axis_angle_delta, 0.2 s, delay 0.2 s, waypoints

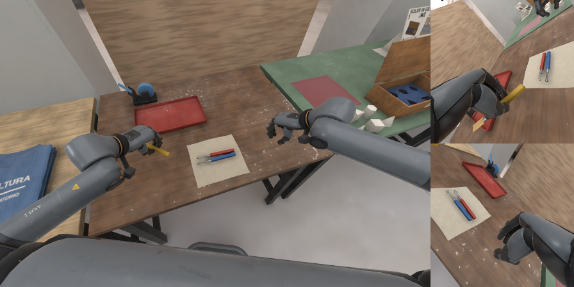R 524 -182 135, 0 0 -100, 76 65 0, 21, tips 17 28 124, 25 66 125, 6 66 124, -13 40 67. L 434 253 141, 24 0 -97, -89 41 -22, 9, tips 17 -34 124, 25 -60 124, 6 -59 125, -14 -43 56. Base. Head 6 54. Camera 122 7 633, 58 6 -81, 10 -100 0

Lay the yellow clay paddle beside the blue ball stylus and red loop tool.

right position: 0.1 -0.1 0.0; rotation: 0.09 0.83 0.55 0.2; thumb: -0.1 -0.1 0.0; index: 0.0 0.0 0.0; middle: 0.0 -0.1 0.0; ring: 0.0 -0.1 -0.1
left position: 1.1 -6.8 -0.1; rotation: -0.14 -0.32 0.94 13.1; gripper: 0.0; thumb: 0.1 -1.1 -0.4; index: 0.0 0.4 -0.1; middle: 0.0 0.6 -0.2; ring: 0.0 0.1 0.2
base: 0.0 0.0 0.1
